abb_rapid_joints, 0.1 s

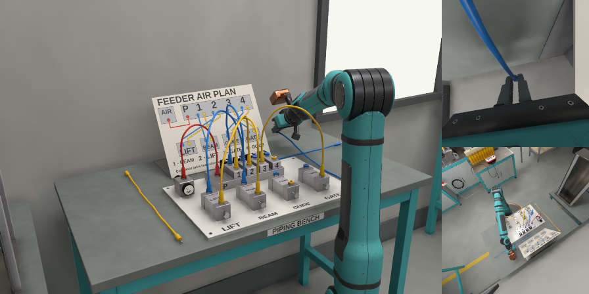R joints 13 1 111 48 26 -60, 804 -100 76, 77 15 -62, -19 98 0, 12. Camera -724 596 623, 90 -27 -35, -29 -96 -3
MoveAbsJ [13.2,1.4,111.0,47.7,25.9,-59.9], vmax, fine, tool0;
g_MoveTo 11.6;

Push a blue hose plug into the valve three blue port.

MoveAbsJ [13.1,1.3,110.8,47.2,26.0,-59.3], vmax, fine, tool0;
g_MoveTo 0.0;
